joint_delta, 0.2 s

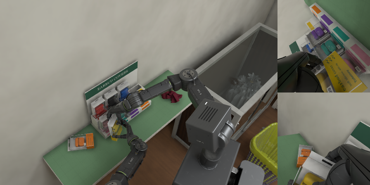R joints 84 52 -95 107 57 -46 66, 563 -137 1058, 0 30 -96, 99 13 4, 29, tips 12 15 105, 18 56 106, 3 56 106, -11 57 103, -23 60 92. L joints 57 4 -102 86 -31 -61 17, 543 -140 991, 97 17 -17, -17 98 1, 81, tips 12 10 103, 18 -87 104, 4 -86 105, -10 -86 102, -23 -88 86. Torso joints 833. Base. Camera 93 479 2207, 30 -57 -76, -87 -49 3

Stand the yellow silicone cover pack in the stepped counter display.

R500500500500499500501485t501507499i500497500m500496499r500498500l500500500 L500499501499502500499489t499496501i500502501m500503500r500502501l500500500 B500500500
